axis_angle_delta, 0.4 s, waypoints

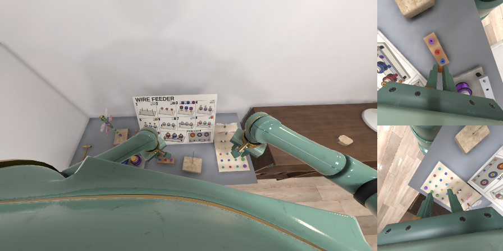R 319 -159 193, 0 -1 -100, 42 91 -1, 36. L 260 216 71, 0 0 -100, -84 54 0, 13. Base. Head 12 59. Camera 92 17 721, 50 11 -86, 21 -98 0

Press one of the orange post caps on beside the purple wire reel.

right position: -0.1 -0.2 0.0; rotation: 0.87 -0.49 -0.03 0.2; gripper: 3.5
left position: -0.1 -0.2 0.1; rotation: 0.82 -0.57 0.01 0.2; gripper: 0.0
base: -2.5 -3.8 0.6
head: -0.1 0.0
